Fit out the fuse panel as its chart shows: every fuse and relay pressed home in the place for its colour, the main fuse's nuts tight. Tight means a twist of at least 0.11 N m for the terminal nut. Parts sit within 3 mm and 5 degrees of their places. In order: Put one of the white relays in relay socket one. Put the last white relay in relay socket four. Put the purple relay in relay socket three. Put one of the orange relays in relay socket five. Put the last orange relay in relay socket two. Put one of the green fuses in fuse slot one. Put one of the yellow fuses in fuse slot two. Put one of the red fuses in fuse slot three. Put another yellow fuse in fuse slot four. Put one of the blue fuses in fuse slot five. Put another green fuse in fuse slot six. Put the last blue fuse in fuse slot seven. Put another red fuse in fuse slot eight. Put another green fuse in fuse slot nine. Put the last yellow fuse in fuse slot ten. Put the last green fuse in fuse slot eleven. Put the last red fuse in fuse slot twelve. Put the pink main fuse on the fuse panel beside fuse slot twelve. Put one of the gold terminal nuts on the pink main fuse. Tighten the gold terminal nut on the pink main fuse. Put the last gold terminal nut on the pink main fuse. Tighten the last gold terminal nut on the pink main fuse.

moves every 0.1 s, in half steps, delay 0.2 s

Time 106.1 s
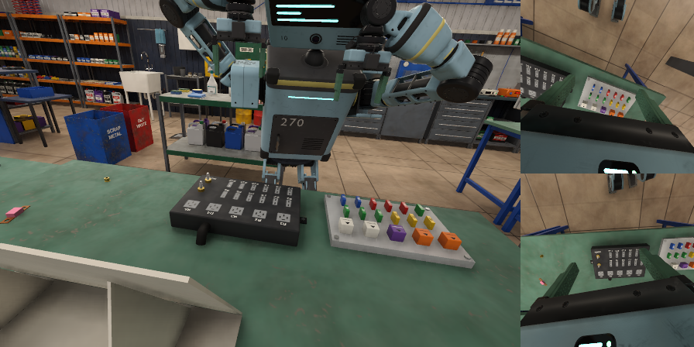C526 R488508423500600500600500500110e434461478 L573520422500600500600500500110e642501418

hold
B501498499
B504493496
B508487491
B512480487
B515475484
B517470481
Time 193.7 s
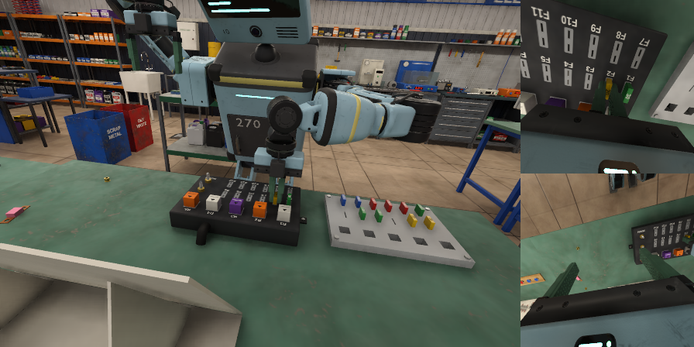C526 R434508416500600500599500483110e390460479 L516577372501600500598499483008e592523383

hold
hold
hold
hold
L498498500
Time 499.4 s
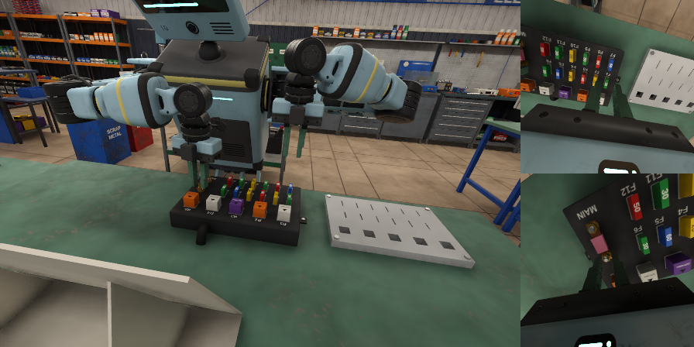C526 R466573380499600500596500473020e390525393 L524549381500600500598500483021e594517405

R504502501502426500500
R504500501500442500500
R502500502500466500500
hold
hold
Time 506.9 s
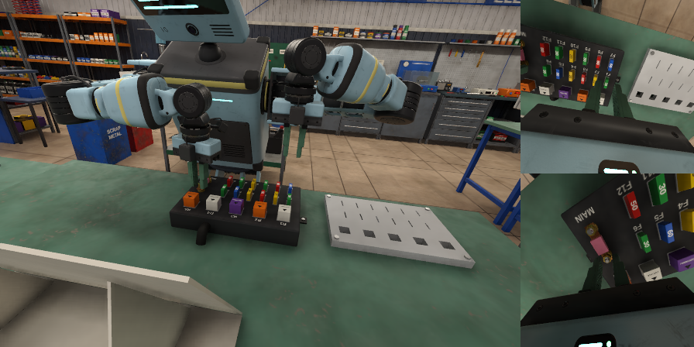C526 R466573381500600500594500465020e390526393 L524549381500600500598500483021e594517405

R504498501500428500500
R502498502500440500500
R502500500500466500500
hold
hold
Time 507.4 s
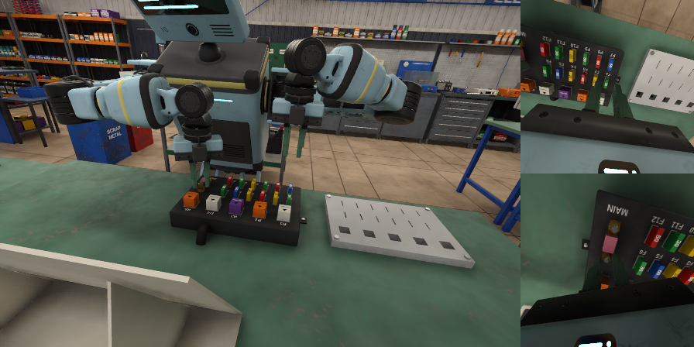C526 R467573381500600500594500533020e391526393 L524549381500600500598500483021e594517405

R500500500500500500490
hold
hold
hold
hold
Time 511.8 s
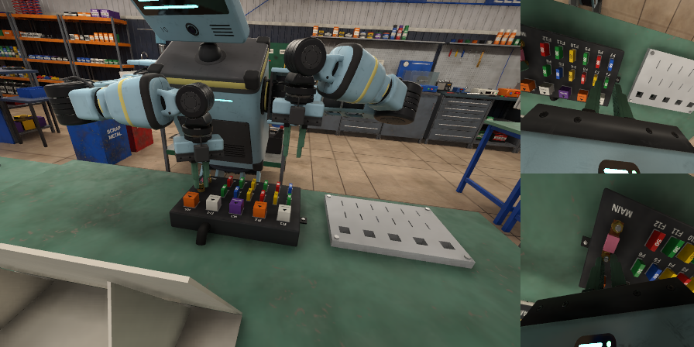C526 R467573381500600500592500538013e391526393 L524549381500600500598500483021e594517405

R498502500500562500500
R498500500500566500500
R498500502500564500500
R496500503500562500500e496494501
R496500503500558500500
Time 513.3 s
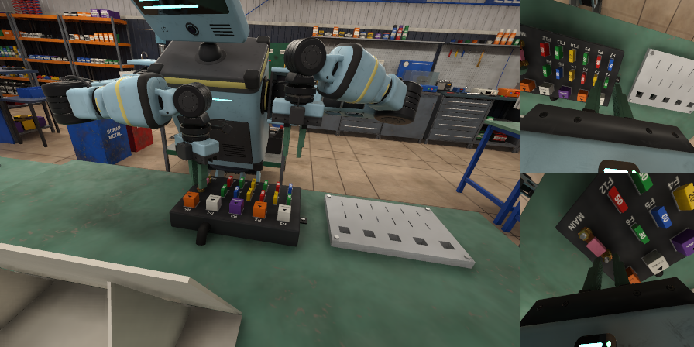C526 R466573381499600500579500439019e390526393 L524549381500600500598500483021e594517405

R500500498500476500500
R502500498500454500500
R504500497500434500500
R506500499500422500500
R506500501500416500500
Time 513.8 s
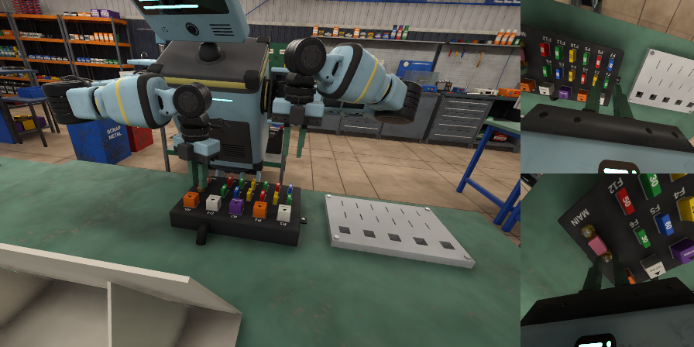C526 R466573381499600500588500453019e390526393 L524549381500600500598500483021e594517405

R504500501500416500500
R502500502500428500500
R502500502502442500500
R502500500500466500500
hold
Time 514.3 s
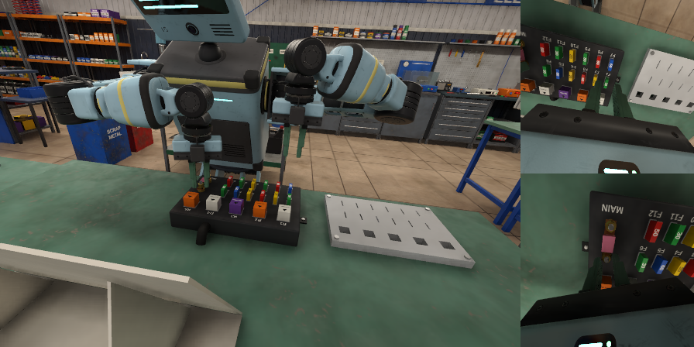C526 R467573381500600499597500524019e391526393 L524549381500600500598500483021e594517405

hold
R500500500500500500490
hold
hold
hold
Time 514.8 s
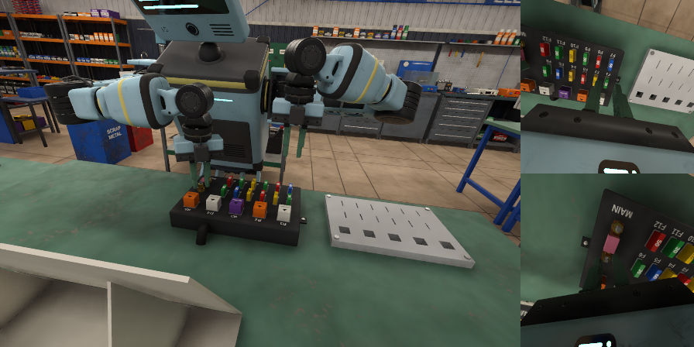C526 R467573381500600499592500538013e391526393 L524549381500600500598500483021e594517405

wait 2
R500500500500520500500
R500500498500540500500
R498500498500554500500
R498500498500562500500
R498500498500566500500
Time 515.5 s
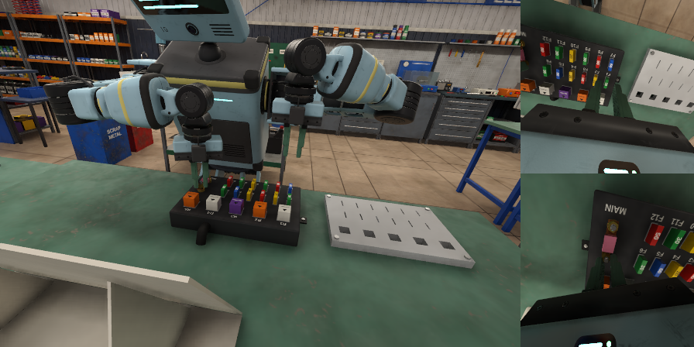C526 R467573381500600500598500520013e391526393 L524549381500600500598500483021e594517405

R498500498500564500500
R498500500500562500500
R498500500500558500500
R498500500500552500500
R498500500500546500500
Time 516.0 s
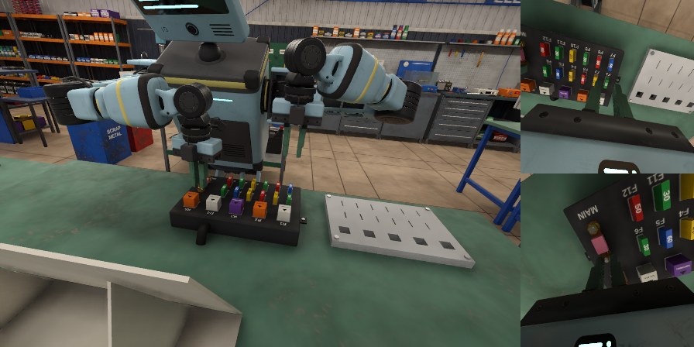C526 R466573381499600500593501462013e390526393 L524549381500600500598500483021e594517405

R498500500500528500500
R500500498
hold
hold
R500500498498500500514
R500500498498500500507
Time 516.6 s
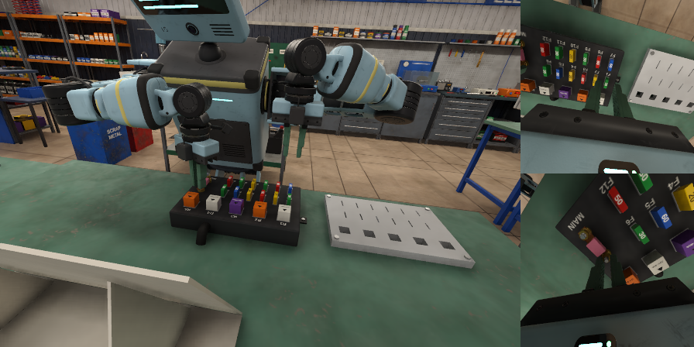C526 R466573381500600500579501439013e390526393 L524549382500600500598500483021e594517405

R500500500
hold
R500500500500488500500
R502500500500466500500
R504500497502442500500
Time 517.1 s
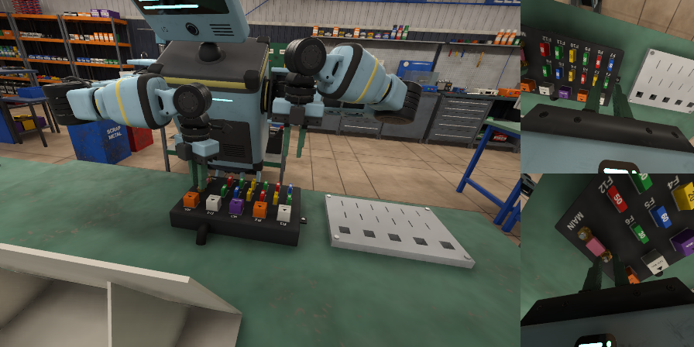C526 R466573381499600500579500439020e390526393 L524549381500600500598500483021e594517405

R504500499502426500500
R504500499500418500500
R504500501500416500500
R504500501500422500500
R504500501500434500500
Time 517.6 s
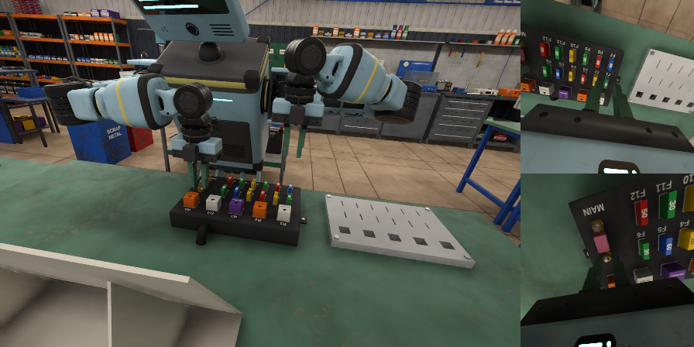C526 R466573380500600500599500488020e391526393 L524549381500600500598500483021e594517405

R502500500500452500500
R500500500500478500500
hold
R500500500
R500500500500500500490
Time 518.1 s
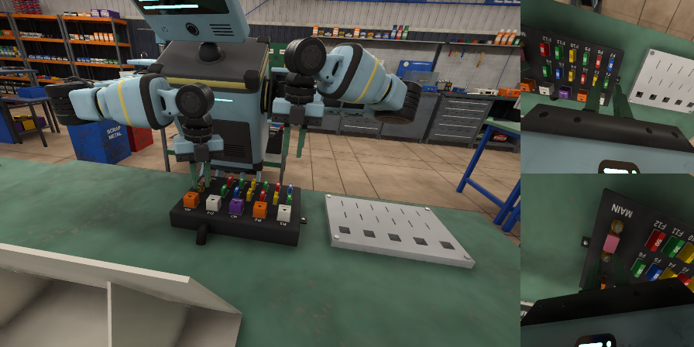C526 R467573381500600500592500538020e391526393 L524549381500600500598500483021e594517405

hold
hold
hold
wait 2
R498500500500520500500
R498500500500540500500
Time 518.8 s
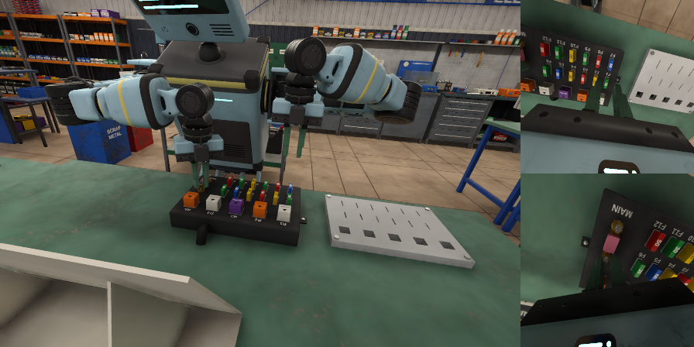C526 R467573381500600500592500538013e391526393 L524549381500600500598500483021e594517405

R496500501500554500500
R496500501500562500500
R496500501500566500500e496494501
R496500501500564500500
R496500503500562500500
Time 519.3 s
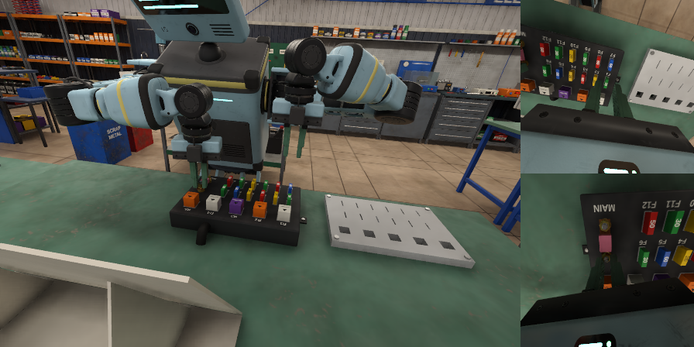C526 R466573380500600500600500496013e391526393 L524549381500600500598500483021e594517405

R498500502500558500500
R498500502500552500500
R498500502500546500500
R500500500500490500500
hold
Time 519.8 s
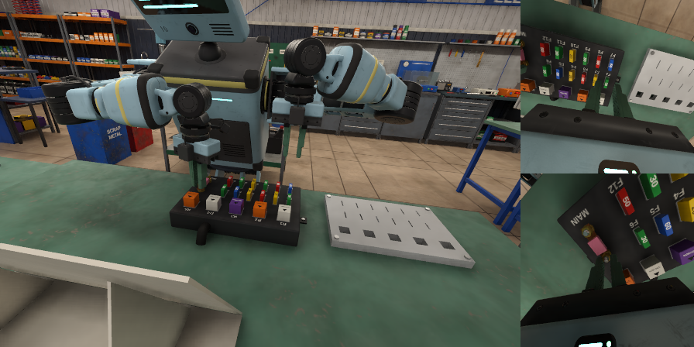C526 R466573381500600500584500446013e390526393 L524549381500600500598500483021e594517405

hold
hold
hold
R500500500500500500490
hold
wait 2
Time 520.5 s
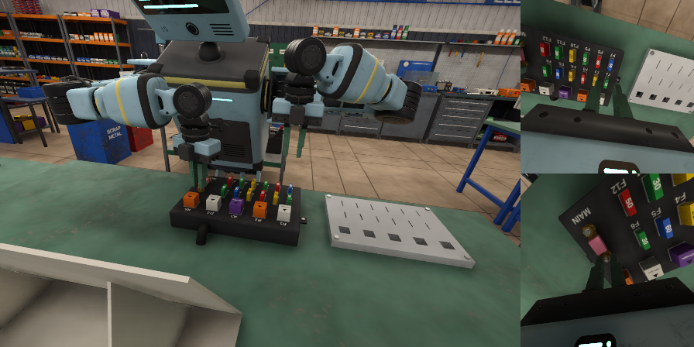C526 R466573381500600500588500453013e390526393 L524549381500600500598500483021e594517405

hold
hold
R500500500500502500500
R500500500500504500500
R500500502500506500500
R500500502500506500500
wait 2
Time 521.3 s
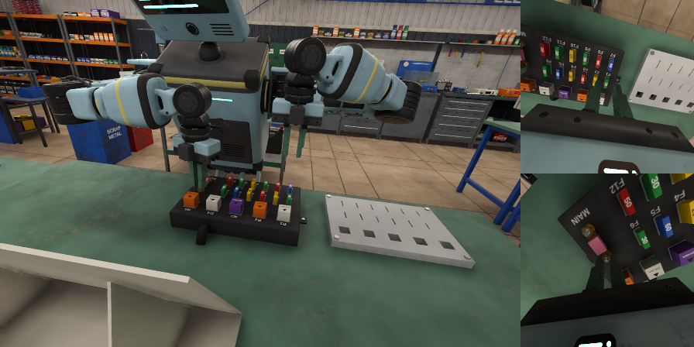C526 R466573381500600500587500451012e390526393 L524549381500600500598500483021e594517405

R500500502500504500500
hold
hold
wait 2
R500500502500504500500
R500500502500506500500
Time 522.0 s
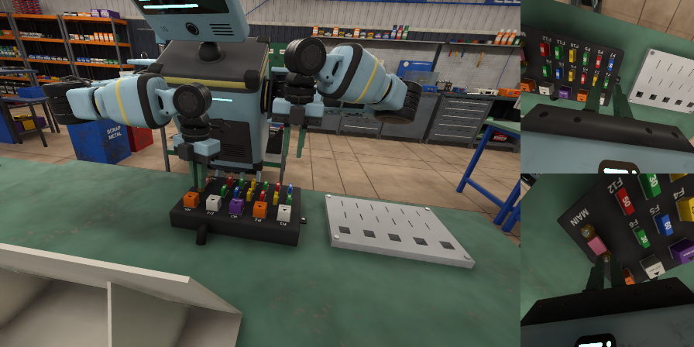C526 R466573381500600499586500449012e390526393 L524549381500600500598500483021e594517405

R500500502500506500500
R500500502502506500500
hold
hold
hold
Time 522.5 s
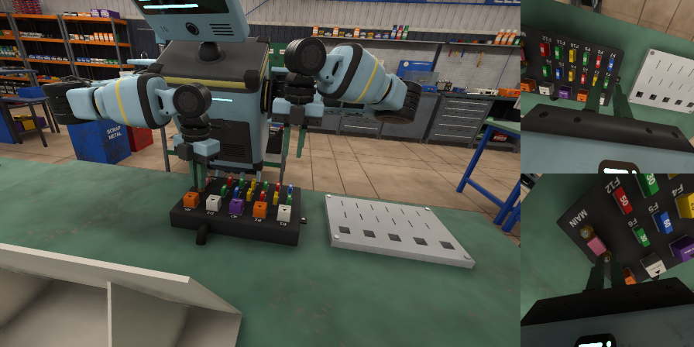C526 R466573381500600500584500446012e390526393 L524549381500600500598500483021e594517405

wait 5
R500500502500500500500
hold
hold
hold
hold
R500500500500502500500
R500500500500504500500
R500500500500506500500
R500500500500506500500
R500500500500506500500
R500500500500506500500
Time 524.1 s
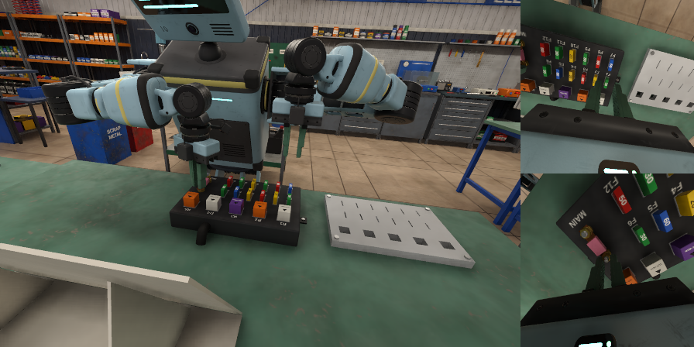C526 R466573381500600500583500444012e390526393 L524549381500600500598500483021e594517405

hold
R500500500500504500500
hold
hold
R500500500500502500515
